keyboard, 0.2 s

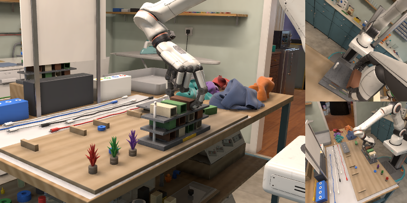R 109 255 1115, 0 100 0, 80 0 -60, 65, tips 22 22 176, 34 109 178, 9 109 178, -14 60 80, -31 60 72. Base. Camera 1233, 1 23 97, 100 -3 0

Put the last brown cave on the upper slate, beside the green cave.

> f1 x1 thumb 0 -9 1 index 0 6 0 middle 0 5 2
